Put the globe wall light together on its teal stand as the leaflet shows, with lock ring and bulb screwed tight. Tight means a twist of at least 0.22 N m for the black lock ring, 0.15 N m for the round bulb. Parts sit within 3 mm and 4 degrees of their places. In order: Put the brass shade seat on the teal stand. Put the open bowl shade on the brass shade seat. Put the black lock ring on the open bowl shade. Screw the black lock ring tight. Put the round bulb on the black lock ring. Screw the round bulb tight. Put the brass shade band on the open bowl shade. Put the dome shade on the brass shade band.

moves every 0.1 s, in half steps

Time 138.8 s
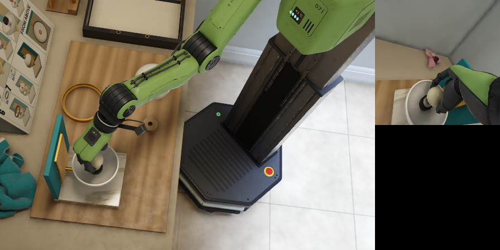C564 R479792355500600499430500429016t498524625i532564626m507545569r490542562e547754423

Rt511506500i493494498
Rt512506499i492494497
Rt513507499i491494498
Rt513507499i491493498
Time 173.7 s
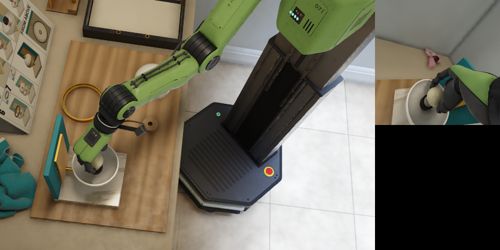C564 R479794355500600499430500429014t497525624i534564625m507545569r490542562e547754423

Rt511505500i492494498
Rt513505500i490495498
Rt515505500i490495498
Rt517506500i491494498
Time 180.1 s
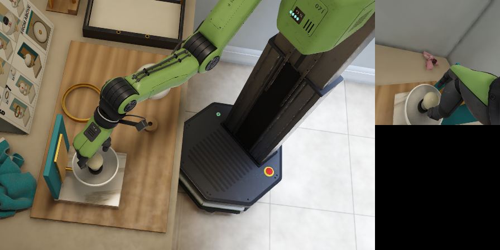C564 R480784355501600498429500430038t515510624i514583625m506544574r490540566e547753422

R501464499504492504500
R500480500501496501500
hold
R500498500
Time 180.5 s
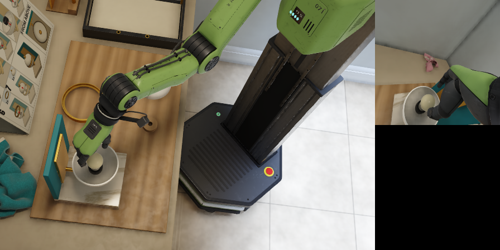C564 R480780355500600499431500428038t515510624i514583625m506544574r490540566e546752421

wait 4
R501502499
hold
hold
hold
Ri501501500
Rt500497501i502505501m500500506
Rt500490501i504512501m499506525
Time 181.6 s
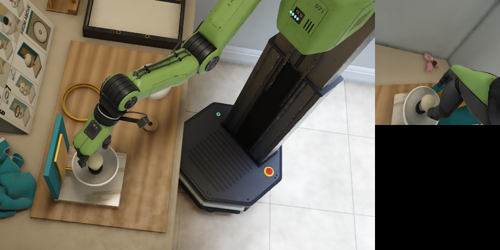C564 R480781355500600499431500428040t515509625i515584625m506543575r490540566e546752421

Rt500483500i505515501m499531545
Rt500482498i506514499m500557542
Ri505511498m501548523
Rm502532504
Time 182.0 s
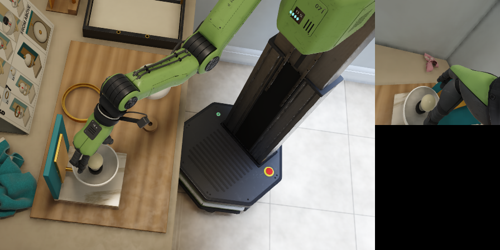C564 R480781355500600499431500428093t515490624i522602626m505593626r490540566e546752421

Rm501513499
hold
R500502506t500504501i500492501m500494500
R496514524500506500500t500511501m500488500
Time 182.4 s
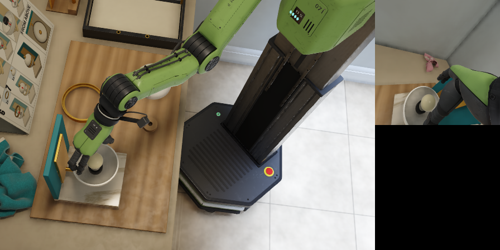C564 R480781355500600499431500428096t515489623i523603625m506604625r490540566e546752421

R494528550501514499500t500508501i500493501
R494540578500522497500t500505500i500495500
R497544595500526497500t500501500i500498500m500499500
R500544603500528500500t500509501i500495500m500495500r500500499
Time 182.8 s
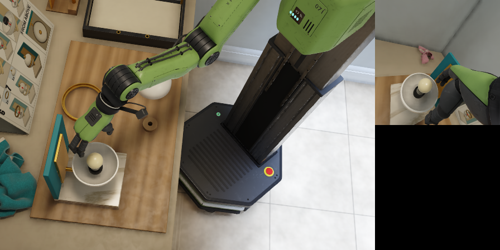C564 R479788369501600499422501438081t515498624i523595625m506594625r490540566e549759431

R501542607500528500500t500501500i501500500m500499500r500500501
R499544608500530500500t500507500i500496500m500497500r500500499
R493550608503530500500t500498499i500501500m500502500r500500501
R479556602503530500500m500502500
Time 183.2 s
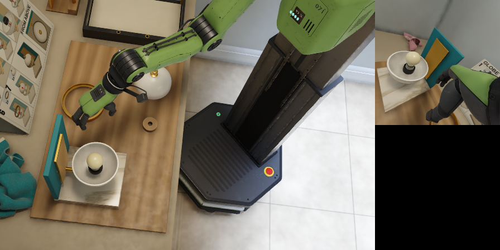C564 R479797390501600499411501455073t515504625i524592626m506591625r490540566e553765449

R464560594501528501500i500501500
R453564585501528501500
R449564581500528500500
R451560576500524500500
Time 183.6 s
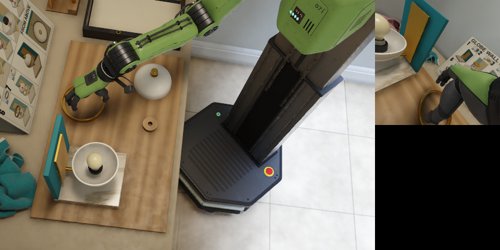C564 R471810408501600499403501474077t515501624i524593626m506593625r490540566e550765461

R461554566501518501500
R474550544
R486546523
R496538507
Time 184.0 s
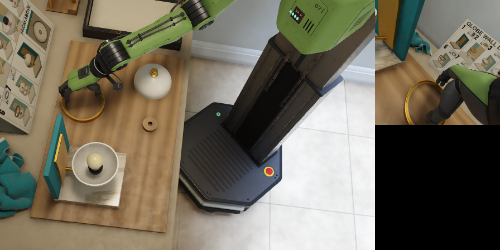C564 R465821417500600500402500482077t515501624i524593626m506593625r490540566e548764464

R499528501499498501500
R500516500
hold
hold
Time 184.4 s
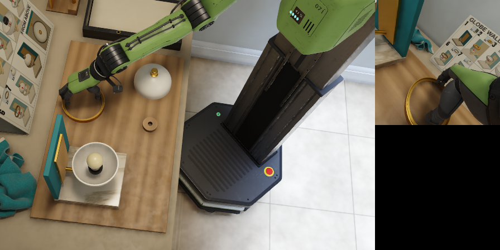C564 R465825417500600499402500481077t515501624i524593626m506593625r490540566e548764464

hold
hold
R500500500
R503504500500498500500
R506506500
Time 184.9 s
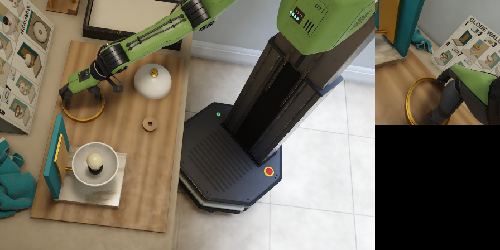C564 R465825417500600499402499481077t515501624i524593626m506593625r490540566e548764464

R507508498501496499500
R507510498503494500500
R504512499503494500500
R503514500504494501500
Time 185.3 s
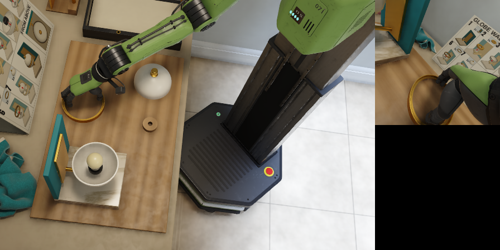C564 R466828417500600501403500477077t515501624i524593626m506593625r490540566e549764464

R500512500503492503500
R501510499503492503500
R501510499504494501500
R501512499504494501500
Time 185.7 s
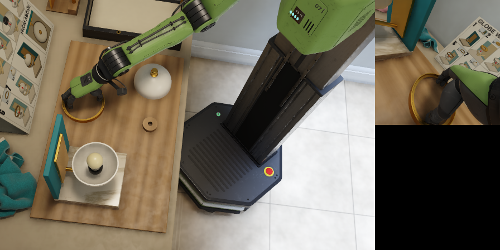C564 R466830417498600504404499472077t515501624i524593626m506593625r490540566e549764463

R500512500504494501500
R500512500503494500500
R499510499
R499510499500498500500
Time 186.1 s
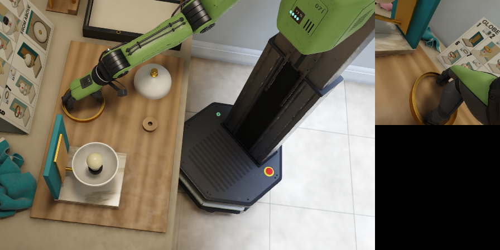C564 R466832417497600505405499469077t515501624i523592626m506593625r490540566e548764462

R500500500500500500500
hold
Ri501501500
hold
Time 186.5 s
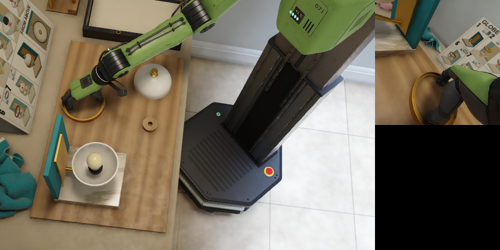C564 R466832417497600505405499469077t515501624i524593626m506593625r490540566e548764462

hold
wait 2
R501500499
Rt500496500i500503500m500503500
Rt500488499i499509499m500512500
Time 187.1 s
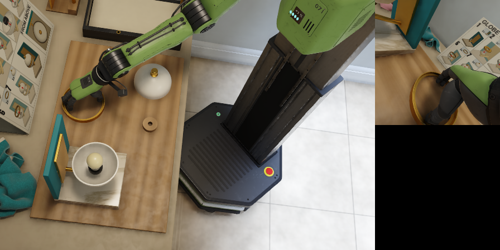C564 R466832417498600505405499469082t515498624i524596625m506595625r490540566e549764462

Ri499510499
Rt500490499i500505500m500509500
Rt500488497m500510499
Rt501486496i501506498m500511499
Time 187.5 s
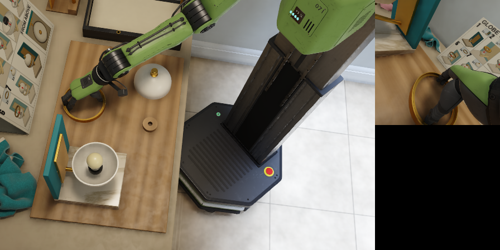C564 R466832417497600505405499469087t515497625i523600626m506598626r490540566e549764462

Rt501485495i500507498m500512499
Rt501483494i500508497m500513498
Rt501481494i500508497m500514498
Ri500509497m499515497
Rt501480494m499516497
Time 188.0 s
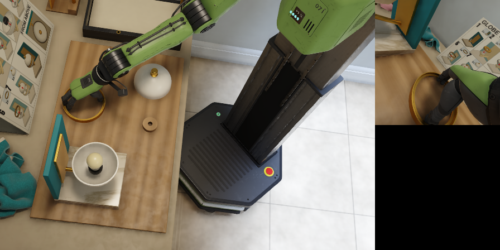C564 R466832417497600505405499469087t515498625i523601625m507600626r490540566e549764462

Rt501479493i501510496m499517496
Ri501509496m499518496
Rt503477493i501509496m499518496
Rt501476492m499519495
Ri501510496m499520495
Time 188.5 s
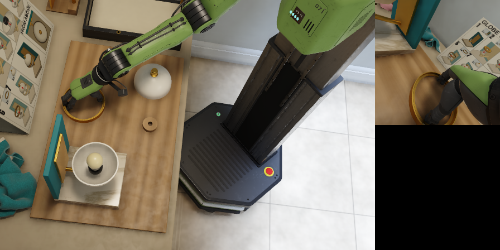C564 R466832417497600505405499469087t516499625i523602626m506600626r490540566e549764462

Rt502475491m499521495
Rt500475491i501511495m499522494
Rt499474490m499523494
Rt500472490i501512495m499524494
Rt497472490m499524493
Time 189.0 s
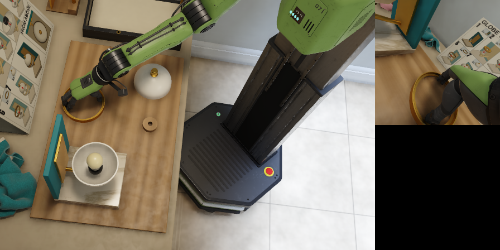C564 R466832417497600505405499469088t515499625i523603625m507601626r490540566e549764462

Rt502471489i502512495m499525493
Rt499469487i502513494m499525492
Rt499468487m498525492
Rt501467486m498526491
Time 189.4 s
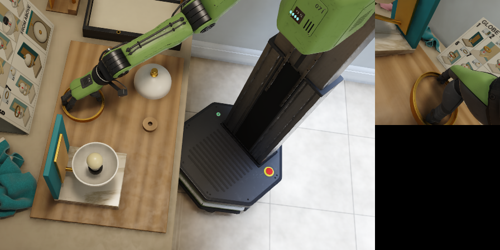C564 R466832418497600505405499469088t513500625i524603625m507602626r490540566e549764462

Rt503465485
Rt503464484i502514494m498527491
Rt501463483
Rt501461481m498528491
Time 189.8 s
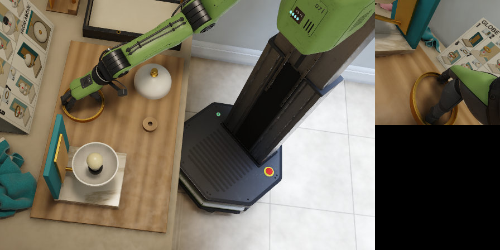C564 R466832417497600505405499469088t513499626i524603625m506602625r490540566e548764462

Ri502515493m498529491
Rt502461482
Ri502515493m498529491
Rm498530491
Ri502516492m498530490
hold
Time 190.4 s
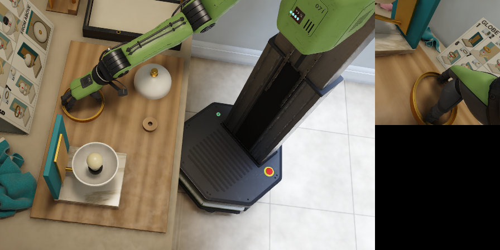C564 R466831418497600505405499469088t514500626i524604625m507603626r490540566e549764462

Rm498530490
hold
Rt503459481m498531489
hold
Rt503459481m497531489
Rt504459481i501516492
hold
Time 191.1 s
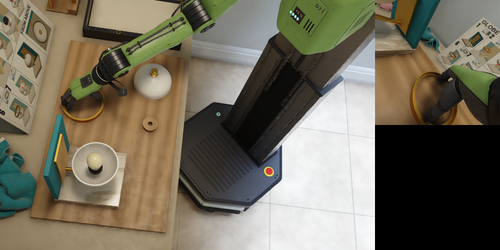C564 R466831418497600505405499469088t514501626i524604625m506604626r490540566e548764462

Rm497532488
Rt504458480i502516492
Rt504458481
hold
hold
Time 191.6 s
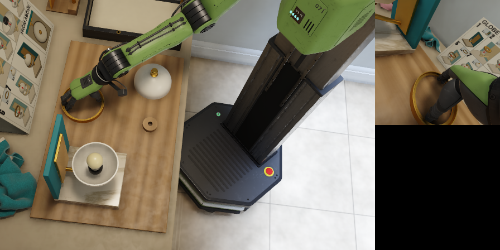C564 R466831417498600505405500469088t515501626i524605625m506604626r490540566e548764462

R500482497496506499500
R500462494493514499500
R501442487491514497500t504457480i502516492m498532487
R507434476494510497500
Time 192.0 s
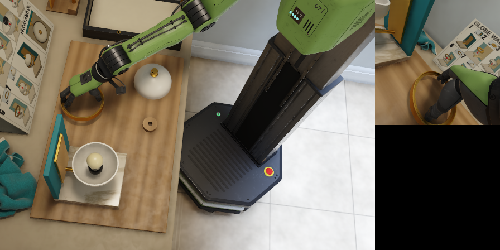C564 R466823415500600501403500476088t517501627i524605625m506604625r490540566e549764463

R512426453494500497500m498533487
R516422432497490497500
R523418419500484497500t503457479
R527416420500480497500
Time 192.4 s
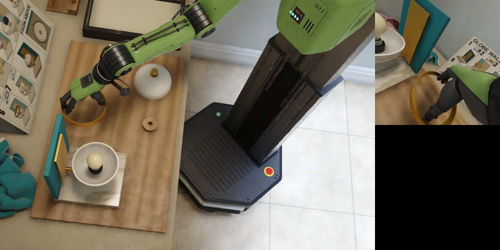C564 R470807402501600500405501470088t517501626i524605625m506604625r490540566e549764458

R533416426499480499500
R534414433500478500500t503457480
R535412436500478500500i501516492
R536410437500478500500
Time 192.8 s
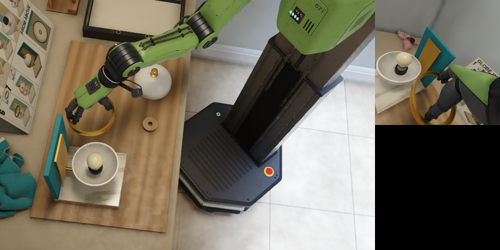C564 R477790389501600500410501456088t517502627i524605624m506604625r490540566e549764448

R536412434500476500500t503457480
R536418429500472500500
R522446415499470501500
R506478402499472501500
